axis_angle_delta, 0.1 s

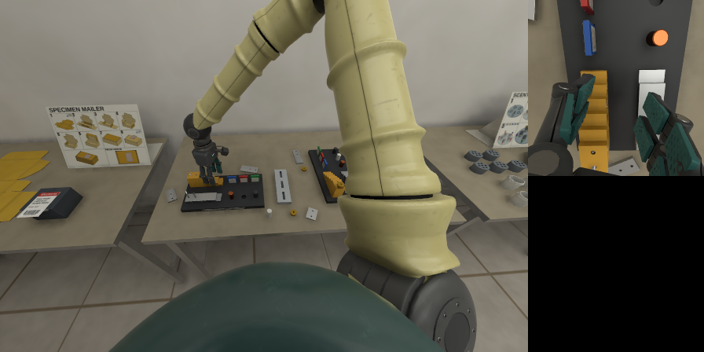R 669 -84 111, 0 0 -100, -75 66 0, 58. Base. Head -28 47. Camera 121 -38 653, 60 -32 -73, -47 -88 0

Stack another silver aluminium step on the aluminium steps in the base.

position: 0.6 -6.3 -0.5; rotation: -0.03 -0.02 -1.00 9.9
base: 0.0 0.0 0.0
head: 0.1 0.0
